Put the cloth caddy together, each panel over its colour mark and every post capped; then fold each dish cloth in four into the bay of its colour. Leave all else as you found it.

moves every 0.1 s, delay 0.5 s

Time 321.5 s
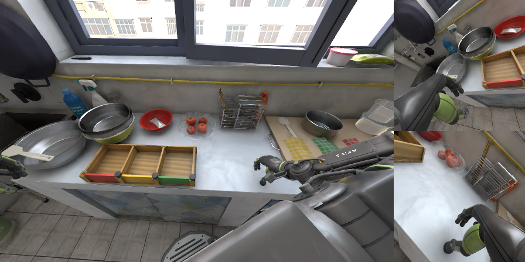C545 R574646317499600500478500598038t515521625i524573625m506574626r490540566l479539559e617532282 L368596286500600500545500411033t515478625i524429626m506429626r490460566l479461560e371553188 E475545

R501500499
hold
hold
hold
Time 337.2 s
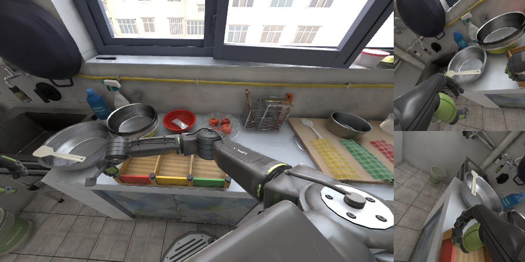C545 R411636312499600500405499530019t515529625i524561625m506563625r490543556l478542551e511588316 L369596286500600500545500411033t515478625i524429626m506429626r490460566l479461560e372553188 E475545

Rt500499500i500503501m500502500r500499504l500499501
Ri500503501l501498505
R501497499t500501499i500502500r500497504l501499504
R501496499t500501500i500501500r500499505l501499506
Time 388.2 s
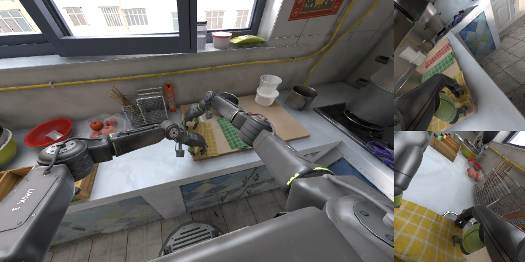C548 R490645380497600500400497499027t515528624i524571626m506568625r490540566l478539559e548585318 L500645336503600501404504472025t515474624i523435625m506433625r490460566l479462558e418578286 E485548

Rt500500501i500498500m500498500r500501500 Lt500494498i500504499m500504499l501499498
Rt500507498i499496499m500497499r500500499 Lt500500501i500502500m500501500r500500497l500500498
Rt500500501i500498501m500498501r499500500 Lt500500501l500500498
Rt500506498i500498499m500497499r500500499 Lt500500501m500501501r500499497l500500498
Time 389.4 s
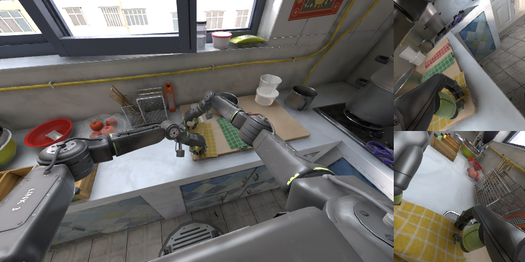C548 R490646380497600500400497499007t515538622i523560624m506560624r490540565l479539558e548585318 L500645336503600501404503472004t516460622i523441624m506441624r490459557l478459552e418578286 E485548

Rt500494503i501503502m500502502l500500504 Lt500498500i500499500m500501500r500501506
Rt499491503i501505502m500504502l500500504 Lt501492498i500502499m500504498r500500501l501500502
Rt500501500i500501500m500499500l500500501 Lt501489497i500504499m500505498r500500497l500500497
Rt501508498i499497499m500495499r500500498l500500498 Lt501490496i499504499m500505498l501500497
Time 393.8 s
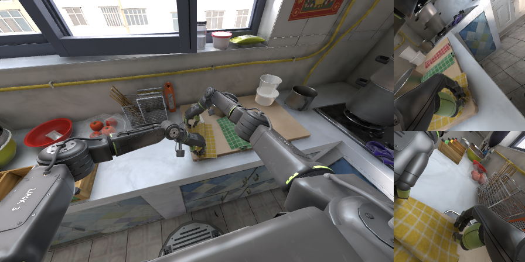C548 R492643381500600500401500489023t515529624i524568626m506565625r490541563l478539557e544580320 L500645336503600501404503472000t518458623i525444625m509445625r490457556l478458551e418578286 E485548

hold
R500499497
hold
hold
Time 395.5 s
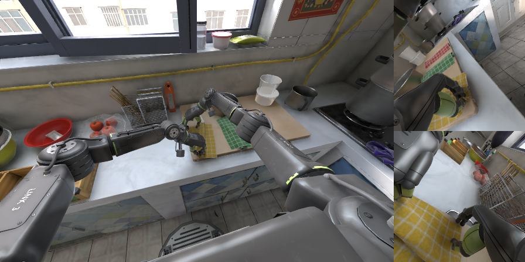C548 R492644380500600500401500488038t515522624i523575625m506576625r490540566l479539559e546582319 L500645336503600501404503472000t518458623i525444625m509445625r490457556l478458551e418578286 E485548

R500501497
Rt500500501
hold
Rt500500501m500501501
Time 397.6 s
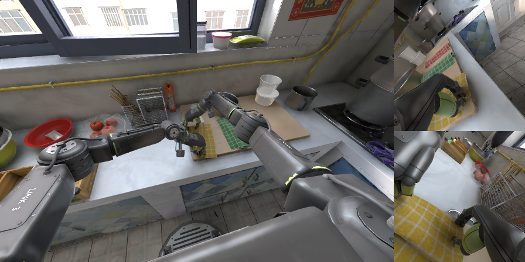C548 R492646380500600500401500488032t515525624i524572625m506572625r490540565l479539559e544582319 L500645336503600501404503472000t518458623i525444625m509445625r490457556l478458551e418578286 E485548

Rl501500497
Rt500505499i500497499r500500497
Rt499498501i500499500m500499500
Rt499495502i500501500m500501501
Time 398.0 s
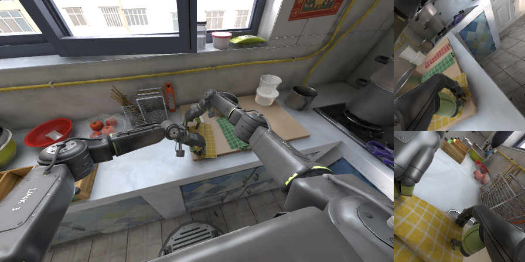C548 R492646380500600500401500488030t515526624i523570625m506570625r491540565l479539559e544582319 L500645336503600501404503472000t518458623i525444625m509445625r490457556l478458551e418578286 E485548

Rt499493502i501502501r499500502l500500501
Rt499491502i501503501m500502501l500500503
Rt499493502i501502501m500501501r500500504l500500503
Rm500501502
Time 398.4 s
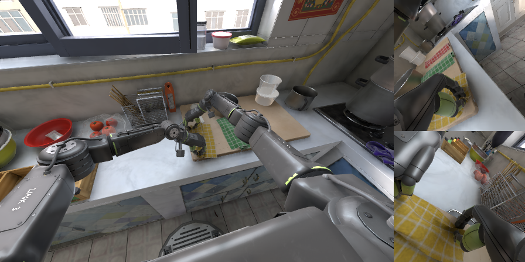C548 R492646380500600500401500488011t516538621i523564624m506565623r491540562l479539556e544582319 L500645336503600501404503472000t518458623i525444625m509445625r490457556l478458551e418578286 E485548

Rt500501500m500500501
Rt501507498i499497499m500498499r500501498l500500498
Rt501510498i499495499m500497499r500500497
Rt501514496i499492498m500494498l500500497
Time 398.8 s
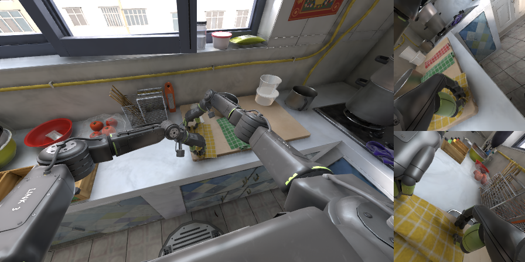C548 R492646380500600500401500488020t515531623i524566625m506566624r490540565l479539559e544582319 L500645336503600501404503472000t518458623i525444625m509445625r490457556l478458551e418578286 E485548

Rt502517494i499491497m499492497r500500497
Rt502518492i499489497m499490496l501501498
Rr500500497l501501498
Rt502518491i499489496m500490496r500500497l501501498
Rt502518492i498488496m500491497l500500498
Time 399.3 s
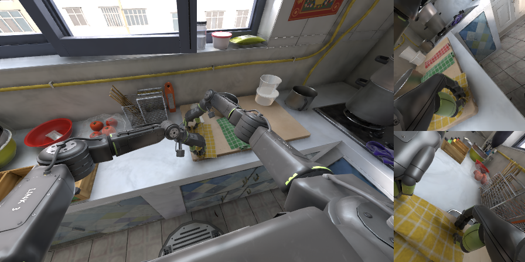C548 R492646380500600500401500488010t516539622i523563624m506563624r490540563l479539557e544582319 L500645336503600501404503472000t518458623i525444625m509445625r490457556l478458551e418578286 E485548

Rt502519490i498487495m500490496r499501497l500500498
Rt502520490i498486495m499489496l500500498
Rt502521489m499489495l500501498
Ri497485495r500501499
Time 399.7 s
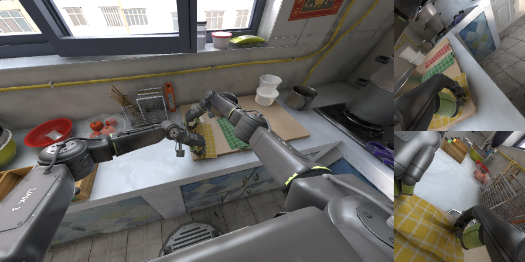C548 R492646380500600500401500488000t517546620i523559624m506558622r491540560l479540555e544582319 L500645336503600501404503472000t518458623i525444625m509445625r490457556l478458551e418578286 E485548

Rt501522489m500490495l500501499
Ri497484494r500502499
Rt502523488m501489495
Ri497483493
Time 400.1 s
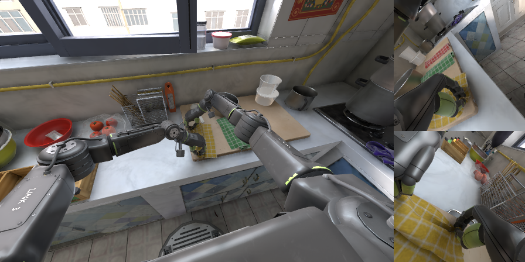C548 R492646380500600500401500488000t518546620i524559624m505556623r490541557l479541552e544582319 L500645336503600501404503472000t518458623i525444625m509445625r490457556l478458551e418578286 E485548

Rm500488494
Rt501523487
hold
hold
R500499498 L499501499
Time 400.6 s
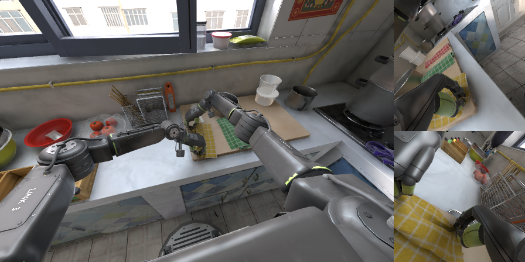C548 R492646380500600500401500488000t518547621i524559625m507555623r490543556l478542551e544582319 L500645336503600501404503472000t518458623i525444625m509445625r490457556l478458551e418578286 E485548

R500497498 L499499499
R499495498 L500496499
R499492498500500500500 L500493499
R499489497 L500490498
R500487497 L500488498
R500484497 L500483497
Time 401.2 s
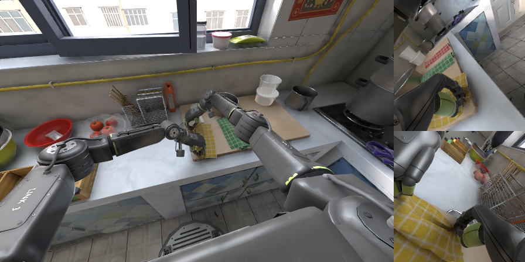C548 R492645380500600500401500488000t518547621i523559625m506555623r490543556l478542551e544582319 L500645336503600501404503472000t518458623i525444625m509445625r490457556l478458551e418578286 E485548

R499480497500501500500 L500479497500501500500
R499476495 L500476496
R499473494500501500500 L500474494500501501500
R499472494500501500500 L499473494500501501500e496483502
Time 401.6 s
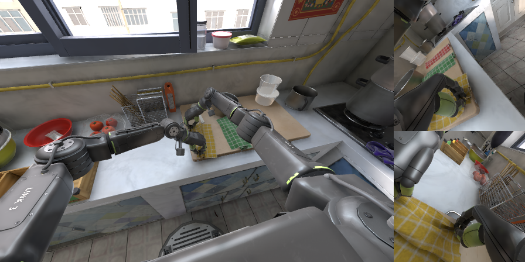C549 R492642380500600500401500488000t518547621i523559625m506555623r490543556l478542551e547581319 L500642336503600501404503472000t518457623i525444625m509445625r490457556l478458551e417576286 E485548

R499472494500501500500 L499473495e497483502
R499472495500501500500 L500474495499501500500e497485501
R499473495500501500500e507488503 L500474495500502500500
R498473494500501500500e506487503 L500474495
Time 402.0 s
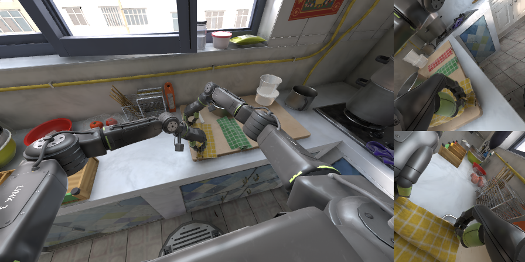C549 R491631378500600500401500490000t518547621i523559625m506555623r490543556l478542551e553579320 L500630334502600501404502473000t518457623i525444625m509445625r490457556l478458551e415571287 E485548

R499473494 L500473496500501501500
R499473494499501500500 L501473496499501501500
R499473495499502500500 L501472496
R498472495 L500473495500502500500
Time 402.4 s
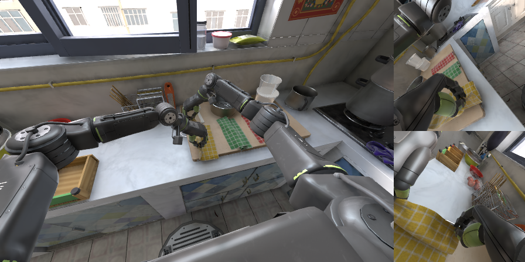C549 R491621377500600500400501491000t518547621i523559625m506555623r490543556l478542551e558575321 L500621333502600501403502475000t518457623i525444625m509445625r490457556l478458551e413563287 E485548

R498472495500501500500 L500472494
R497474495500501500500 L500473494500501501500
R498475495500501500500 L500475495500501501500
R499481496 L500481496e503489501
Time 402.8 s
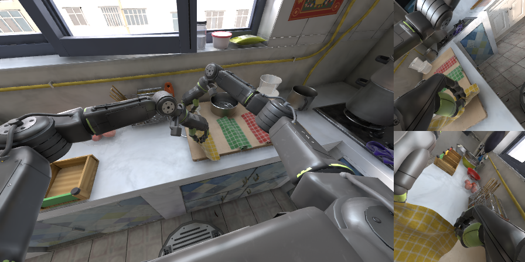C549 R491610375500600499400500493000t518547621i523559625m506555623r490543556l478542551e560571322 L501610332501600500403501476000t518457623i525444625m509445625r490457556l478458551e413557288 E485548

R499488497 L500487498e501493500
R499494498 Le501496500
L499497499
R500499498500501500500
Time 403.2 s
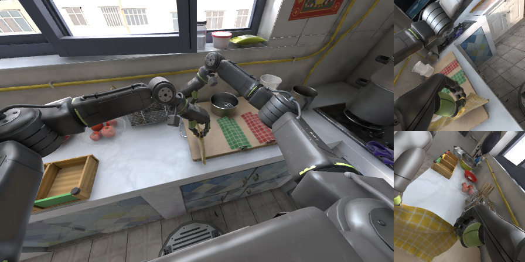C548 R490599373500600499400500495000t518547621i523559625m506555623r490543556l478542551e561567322 L501599330500600501402500478000t518457623i525444625m509445625r490457556l478458551e413552287 E485548

hold
L500499498
hold
R499499499
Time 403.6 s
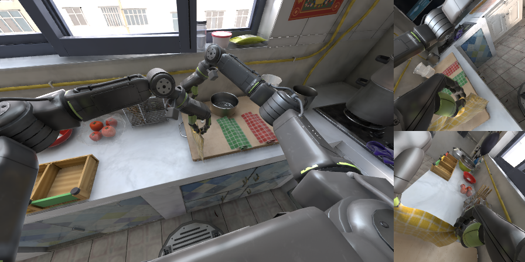C549 R490596373500600499400500495000t518547621i523559625m506555623r490543556l478542551e561565323 L501595330500600500402500479000t518457623i525444625m509445625r490457556l478458551e413549287 E485548

hold
hold
hold
hold
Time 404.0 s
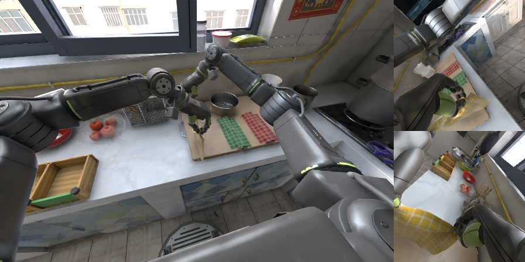C549 R490595373500600499400500496000t518547621i523559625m506555623r490543556l478542551e561565322 L501595330500600500402500479000t518457623i525444625m509445625r490457556l478458551e413549287 E485548

hold
hold
hold
hold
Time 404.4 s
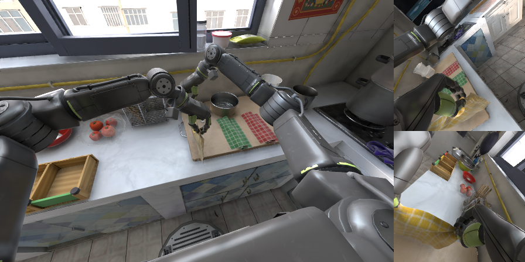C549 R490596373500600499400500496000t518547621i523559625m506555623r490543556l478542551e561565322 L501595330500600500402500479000t518457623i525444625m509445625r490457556l478458551e413549287 E485548

hold
hold
hold
hold
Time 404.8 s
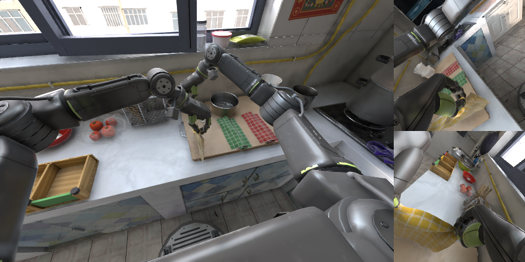C549 R490596373500600499400500496000t518547621i523559625m506555623r490543556l478542551e561565322 L501595330500600500402500479000t518457623i525444625m509445625r490457556l478458551e413549287 E485548

hold
hold
hold
hold
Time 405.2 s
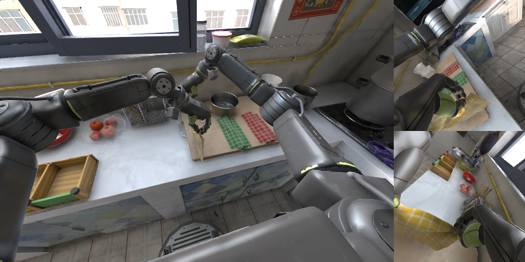C549 R490596373500600499400500496000t518547621i523559625m506555623r490543556l478542551e561565322 L501595330500600500402500479000t518457623i525444625m509445625r490457556l478458551e413549287 E485548

hold
hold
hold
R496498498 L496499498
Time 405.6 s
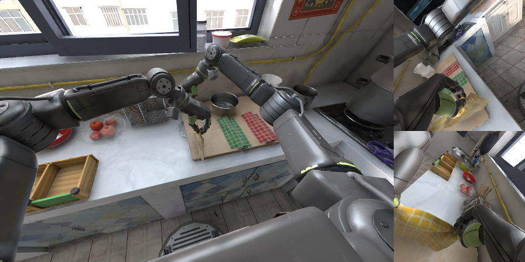C549 R490596373500600499400500496000t518547621i523559625m506555623r490543556l478542551e561565322 L501595330500600500402500479000t518457623i525444625m509445625r490457556l478458551e413549287 E485548

R492498496e495496501 L491499497
R485497494501501500500 L484498494
R478497493501502500500 L477497492
R472497491500503500500 L470498490
R469497490500503500500 L467498489
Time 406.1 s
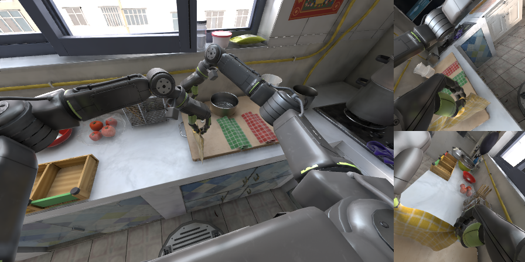C549 R490596373500600499400500496000t518547621i523559625m506555623r490543556l478542551e561565323 L501595330500600500402500479000t518457623i525444625m509445625r490457556l478458551e412549287 E485548

R468497490500503500500 L466498490
R468498490 L467498490
R468499490500502500500 L468499490e477503482
R467501491 L468501491e478501481
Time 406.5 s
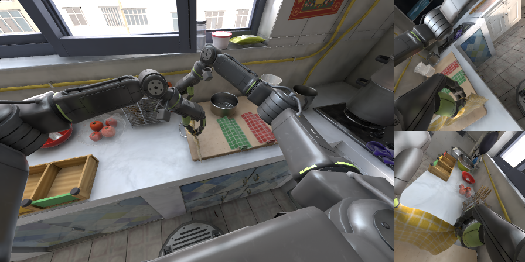C549 R481595371500600500400500498000t518547621i523559625m506555623r490543556l478542551e557564323 L491595327500600501402500479000t518457623i525444625m509445625r490457556l478458551e404550283 E485548

R467502491 L468502492
R467503491 L468503492
R467502491 L469503492
R468503490 L469503491
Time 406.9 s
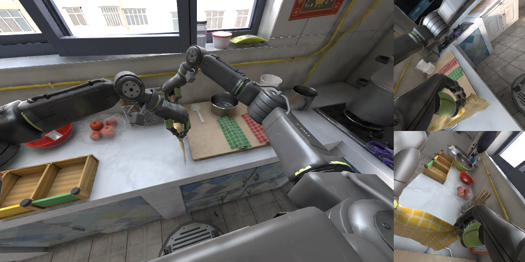C548 R469595367500600499400500501000t518547621i523559625m506555623r490543556l478542551e548563323 L479594323500600501402500479000t518457623i525444625m509445625r490457556l478458551e393551275 E485548

R469504490 L470502491
R469504491 L470503491
R472504492e471491491 L472504492e488502482
R477504493e475489492 L476505493e490501484
